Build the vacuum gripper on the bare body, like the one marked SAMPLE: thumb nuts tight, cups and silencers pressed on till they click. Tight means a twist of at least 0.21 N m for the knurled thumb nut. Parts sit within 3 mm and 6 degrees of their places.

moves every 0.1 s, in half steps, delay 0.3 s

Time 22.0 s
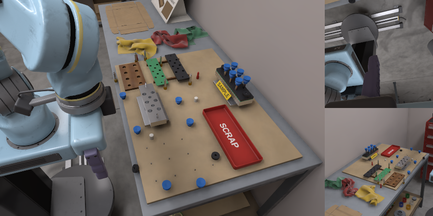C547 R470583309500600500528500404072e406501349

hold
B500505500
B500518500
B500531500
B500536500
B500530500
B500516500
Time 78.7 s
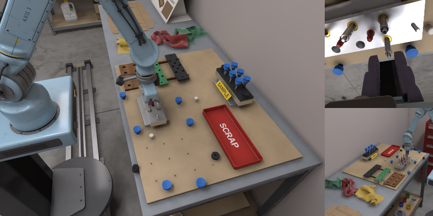C547 R485642397500600500528500404021e447521382

R471512599
R470512601
R468510604
R467508602
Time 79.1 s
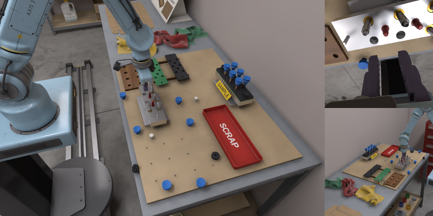C547 R479642417500600500528500404025e444520394

R466508603
R466508601
R468510597
R470510598
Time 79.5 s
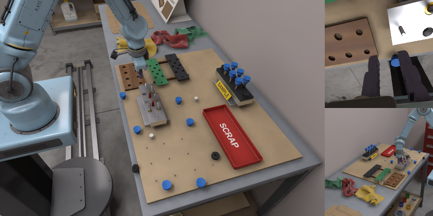C547 R472644439500600500528500404026e441523409

R471510599
R471510604
R471510599e484530554
R472510595e485532552
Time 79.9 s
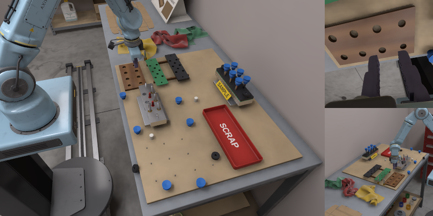C547 R466646458500600500528500404026e437527423

R474508587e483530548
R479506574e484526542
R482508557e488524532
R487508541e493518524
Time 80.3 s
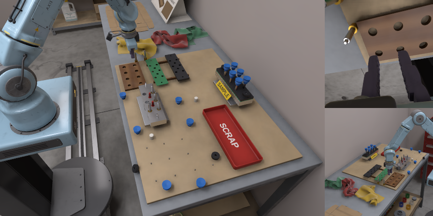C547 R460648480500600500528500404025e433533436

R494508522e497512512
R498502508e500504504
hold
R500500500
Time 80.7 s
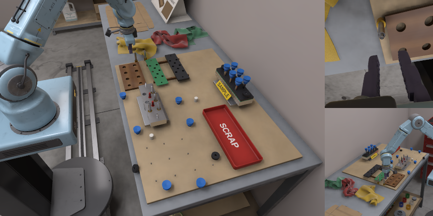C547 R455649494500600500528500404025e431539443

hold
R505504499
R514512497
R520522498500500500497
R523530500
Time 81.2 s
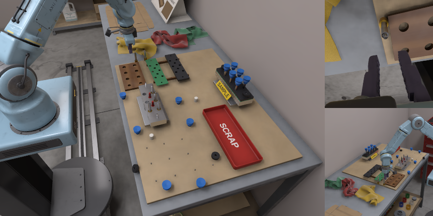C547 R455650494500600500528500404025e431539444

R520530502
R518528501
R512522500
R507518497
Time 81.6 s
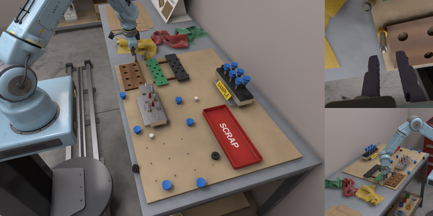C547 R459654494500600500528500404022e433543445

R504510498
hold
hold
R499500502500500500477
